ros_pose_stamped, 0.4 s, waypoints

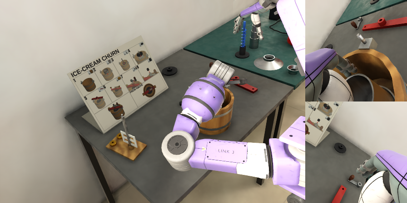R 540 -214 1076, 0 0 -100, 100 0 0, 96, tips 15 -12 123, 21 106 124, 4 106 125, -13 107 122. L 516 34 891, 7 7 -100, -76 64 -1, 95, tips 15 8 124, 24 -103 125, 6 -102 125, -10 -41 66. Base. Camera -17 679 1557, 66 -44 -61, -64 -76 -14
right_pose: {position: {x: 0.5399, y: -0.2140, z: 1.0762}, orientation: {x: 0.707, y: 0.707, z: 0.000, w: 0.000}}
right_gripper: {position: 0.0960}
right_thumb: {thumb_x: 0.0149, thumb_y: -0.0120, thumb_z: 0.1231}
right_index: {index_x: 0.0211, index_y: 0.1056, index_z: 0.1242}
right_middle: {middle_x: 0.0039, middle_y: 0.1063, middle_z: 0.1253}
right_ring: {ring_x: -0.0126, ring_y: 0.1067, ring_z: 0.1216}
left_pose: {position: {x: 0.5157, y: 0.0338, z: 0.8914}, orientation: {x: -0.421, y: 0.906, z: 0.018, w: 0.046}}
left_gripper: {position: 0.0954}
left_thumb: {thumb_x: 0.0151, thumb_y: 0.0080, thumb_z: 0.1243}
left_index: {index_x: 0.0241, index_y: -0.1025, index_z: 0.1254}
left_middle: {middle_x: 0.0064, middle_y: -0.1022, middle_z: 0.1254}
left_ring: {ring_x: -0.0097, ring_y: -0.0406, ring_z: 0.0657}
base: {forward: 0.0000, left: 0.0000, turn_left: 0.000}

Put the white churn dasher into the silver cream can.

right_pose: {position: {x: 0.5397, y: -0.2141, z: 1.0762}, orientation: {x: 0.707, y: 0.707, z: 0.000, w: 0.000}}
left_pose: {position: {x: 0.5198, y: 0.0388, z: 1.0122}, orientation: {x: -0.500, y: 0.866, z: -0.002, w: 0.001}}
left_gripper: {position: 0.0949}
left_thumb: {thumb_x: 0.0143, thumb_y: 0.0079, thumb_z: 0.1244}
left_index: {index_x: 0.0240, index_y: -0.1025, index_z: 0.1256}
left_middle: {middle_x: 0.0065, middle_y: -0.1023, middle_z: 0.1254}
left_ring: {ring_x: -0.0098, ring_y: -0.0409, ring_z: 0.0654}
